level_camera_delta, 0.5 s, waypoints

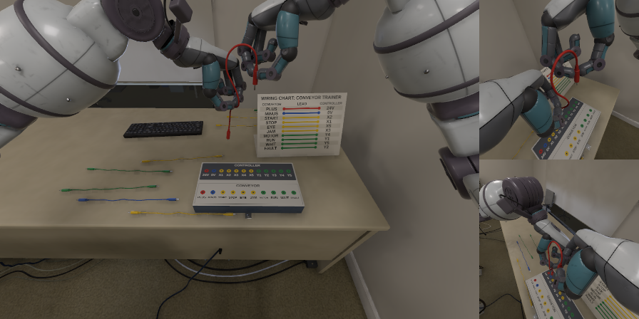R 34 141 383, -29 94 -19, -65 -5 76, 0, tips 24 44 133, 27 69 135, 8 55 79. L -16 223 406, 29 93 -20, -58 1 -82, 0, tips 24 -48 134, 28 -64 135, 9 -56 79. Base. Head 0 45. Camera 625, 0 71 71, 100 0 0

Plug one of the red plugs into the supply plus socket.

R494478500500499500500t501512495i502489494m500500500 L509509498498500497500t500496498i500504498m500501500 B500500500
